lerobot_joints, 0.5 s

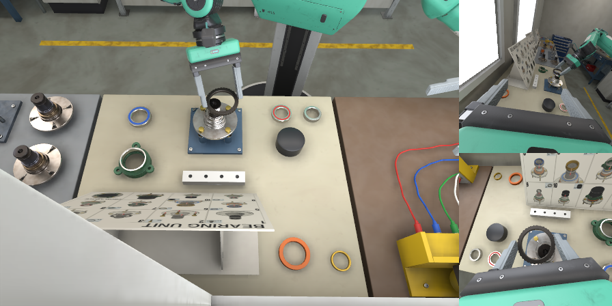R joints 114 47 -109 135 -112 56 61, 492 -97 169, 47 36 -81, 59 -81 -1, 75. L joints 14 66 12 118 -55 62 -36, 501 320 306, 40 -89 -24, -91 -41 3, 110. Torso joints 604. Camera 891 64 717, -43 -15 -89, -34 94 0
{"right_j1.pos": 113.8, "right_j2.pos": 47.0, "right_j3.pos": -109.4, "right_j4.pos": 135.2, "right_j5.pos": -111.5, "right_j6.pos": 55.6, "right_j7.pos": 61.5, "right_grip.pos": 68, "left_j1.pos": 14.3, "left_j2.pos": 65.9, "left_j3.pos": 11.9, "left_j4.pos": 117.9, "left_j5.pos": -54.6, "left_j6.pos": 61.8, "left_j7.pos": -36.2, "left_grip.pos": 100, "t1.pos": 603.8}

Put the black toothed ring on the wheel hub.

{"right_j1.pos": 112.8, "right_j2.pos": 51.2, "right_j3.pos": -110.5, "right_j4.pos": 136.9, "right_j5.pos": -112.9, "right_j6.pos": 55.9, "right_j7.pos": 59.6, "right_grip.pos": 59, "left_j1.pos": 14.4, "left_j2.pos": 66.0, "left_j3.pos": 11.9, "left_j4.pos": 117.9, "left_j5.pos": -54.6, "left_j6.pos": 61.8, "left_j7.pos": -36.2, "left_grip.pos": 100, "t1.pos": 603.9}
